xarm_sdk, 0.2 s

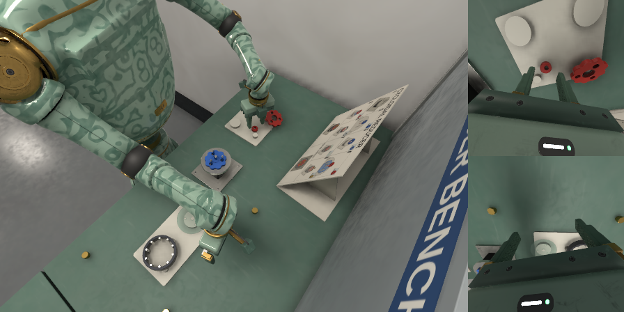R 473 -260 113, 0 0 -100, 0 -100 0, 110. L 395 203 51, 0 0 -100, 68 73 0, 44. Base. Camera 582 -405 806, -22 49 -84, 91 41 -1
right.set_servo_cartesian([473.2, -259.8, 112.6, -180.0, 0.0, 0.0])
right.set_gripper_position(850)
left.set_servo_cartesian([395.0, 202.9, 50.5, 180.0, 0.2, 137.3])
left.set_gripper_position(339)
base.move(0.0, 0.0, 0.0)

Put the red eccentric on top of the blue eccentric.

right.set_servo_cartesian([473.1, -259.7, 112.7, -180.0, 0.0, 0.0])
left.set_servo_cartesian([393.9, 205.6, 45.1, 180.0, 0.2, 118.8])
